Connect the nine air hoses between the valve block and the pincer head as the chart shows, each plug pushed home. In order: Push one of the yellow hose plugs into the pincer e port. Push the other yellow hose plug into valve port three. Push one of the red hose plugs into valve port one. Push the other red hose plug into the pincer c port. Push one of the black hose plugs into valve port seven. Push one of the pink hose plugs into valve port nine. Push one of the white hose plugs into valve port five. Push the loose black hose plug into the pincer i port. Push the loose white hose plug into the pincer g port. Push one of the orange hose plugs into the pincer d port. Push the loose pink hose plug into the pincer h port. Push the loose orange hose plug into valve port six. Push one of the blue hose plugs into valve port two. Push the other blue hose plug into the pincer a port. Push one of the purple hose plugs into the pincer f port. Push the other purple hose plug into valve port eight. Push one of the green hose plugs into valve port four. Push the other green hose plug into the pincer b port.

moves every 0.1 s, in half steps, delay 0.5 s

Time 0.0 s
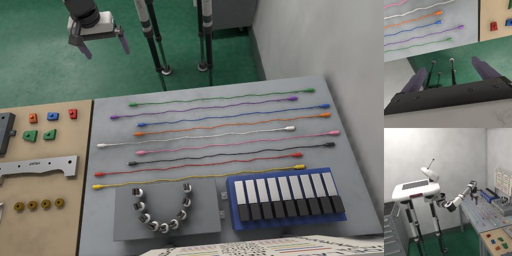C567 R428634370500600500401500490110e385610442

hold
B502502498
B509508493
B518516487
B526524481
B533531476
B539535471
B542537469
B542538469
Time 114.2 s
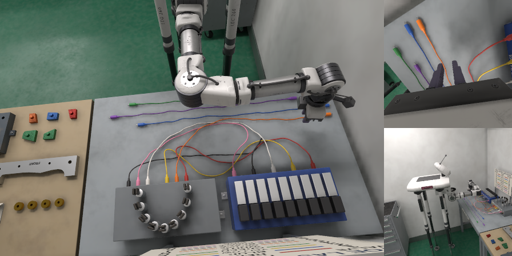C567 R594687337514599499490500400021e493635337

R526522508
R513512505
R504506502
hold
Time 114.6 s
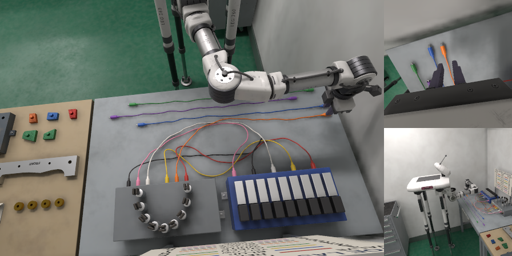C567 R615690345513599501506500400021e516636340

hold
hold
R500512500
R501526501500498500500
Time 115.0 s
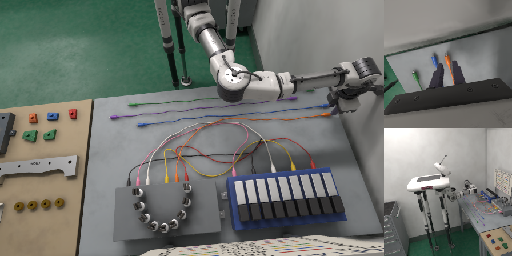C567 R621694347514599501509500400021e522638342

R501540501
R501544501500498500500
R500540500
R500532500
R500520500
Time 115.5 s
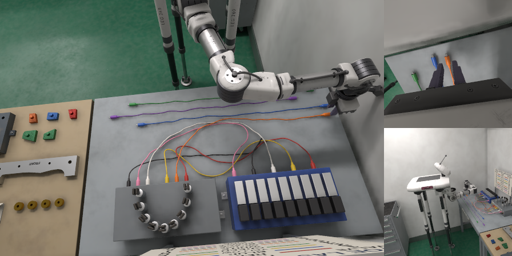C567 R621696347514599501509500400021e522639342

R500510500
hold
R500506500500500500478
hold
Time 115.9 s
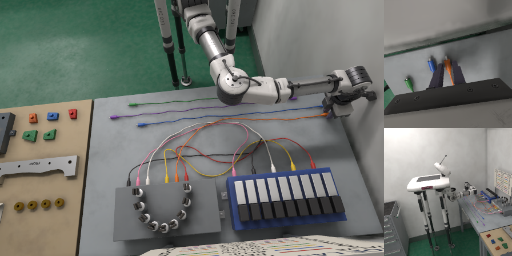C567 R621705347514599501510500400021e523644343

hold
hold
hold
hold
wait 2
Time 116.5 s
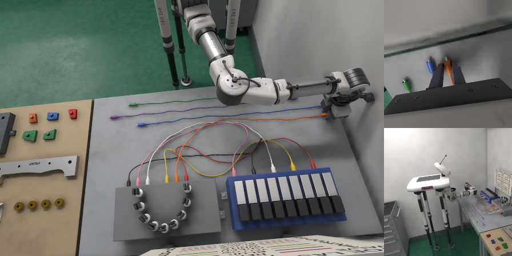C567 R621706347514599501510500400021e523645343

R496484496500502500500
R489462491500506500500
R473432482500522500500
R450420472500538500500e451456482
R427440458500548500500
R409470447500554500500
R404492444501558501500
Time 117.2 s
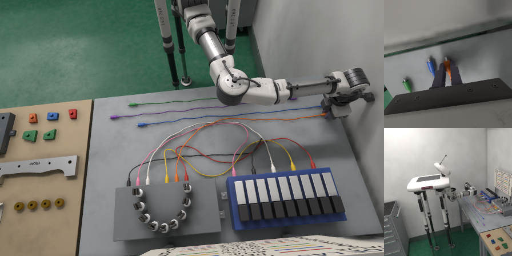C567 R620705347514599501509500400013e522645343

R406502447501558501500e416498490
R409504450501558501500e418496496
R410502449500558500500e421498499
R413502449500558500500e426498502
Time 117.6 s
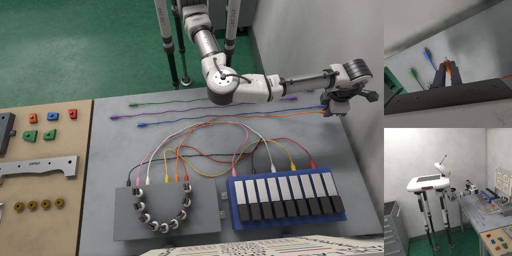C567 R611691341514599497486499401013e512638339

R412506450501558501500e432502505
R409502447501558501500e432498508
R408502446500558500500
R402504440500558500500
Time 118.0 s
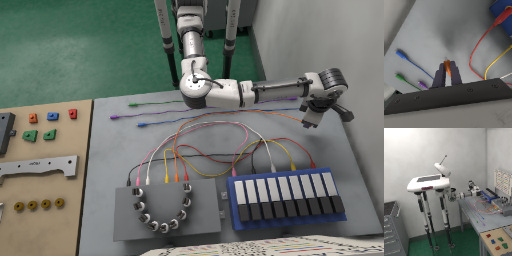C567 R591691330512599492446500416013e494638337

R404504433500556500500
R424514425499546501500e461502511
R453522424499536501500e491500502
R479522435500520500500
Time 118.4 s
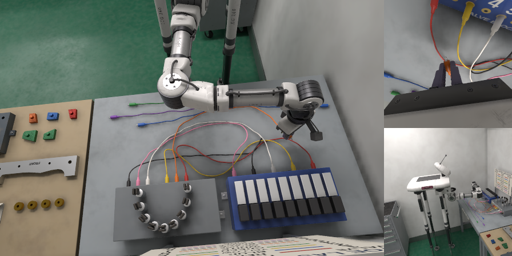C567 R572691319508599489416500446013e478637338

R494516454
R500508473
R502504487499500501500
hold
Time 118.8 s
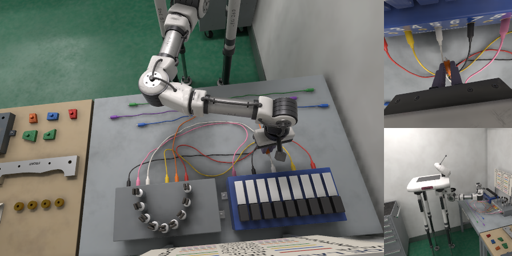C567 R553693305503599486402500483013e466639341

hold
hold
hold
R500500494
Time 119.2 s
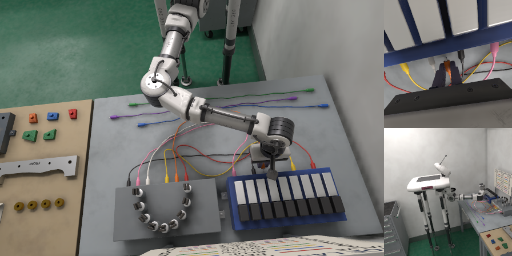C567 R551696295502599487400500491013e467640341

R502500487
R502500485
R501500483
R501500483
R502500482
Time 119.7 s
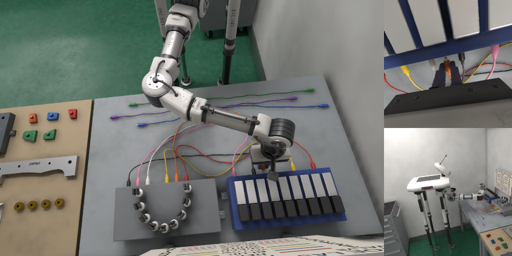C567 R551696294501599486400500492013e468640340

R501500480
R502500479
R502500482
R502500487
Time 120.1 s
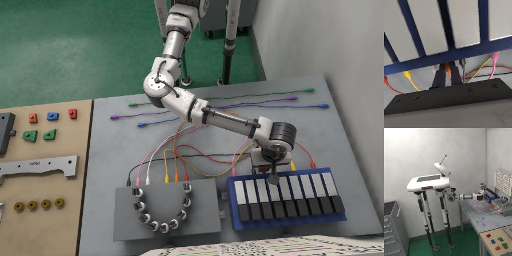C567 R551697292501599487400500492013e469640340

R500500494
R499500501
R500500503
hold
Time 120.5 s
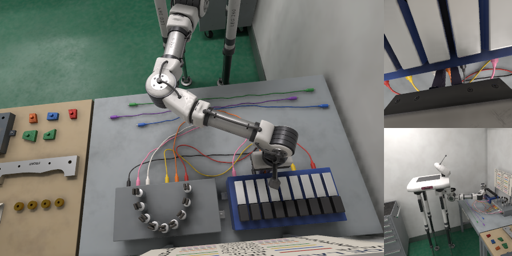C567 R551697290501599488400500492013e471640340

hold
R500500503500500500514
R500500503500500500509
hold
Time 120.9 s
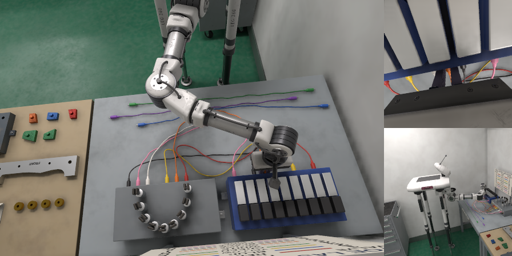C567 R551697290501599487400500492012e471641340

hold
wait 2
R500490506
R499472511
R510454529500494500500
